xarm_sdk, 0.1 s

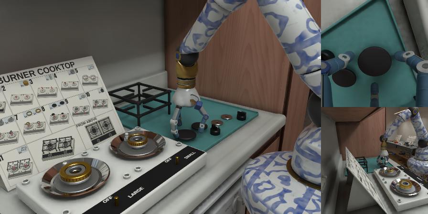R 487 -28 40, 0 0 -100, 86 50 0, 85, tips 0 -51 147, 44 25 147, -44 26 147. Base. Camera -45 715 472, 61 -71 -36, -76 -65 -2
arm.set_servo_cartesian([486.8, -28.1, 39.7, 179.9, 0.3, 120.2])
arm.set_gripper_position(511)
arm.move_thumb(0.0, -50.8, 146.6)
arm.move_index(44.1, 25.3, 146.8)
arm.move_middle(-43.6, 25.6, 147.0)
base.move(0.0, 0.0, 0.0)

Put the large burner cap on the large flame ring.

arm.set_servo_cartesian([486.9, -28.0, 34.4, 179.9, 0.3, 120.2])
arm.set_gripper_position(513)
arm.move_thumb(0.0, -50.7, 147.3)
arm.move_index(44.4, 25.5, 146.8)
arm.move_middle(-43.9, 25.8, 147.1)
base.move(-0.1, -0.2, 0.0)
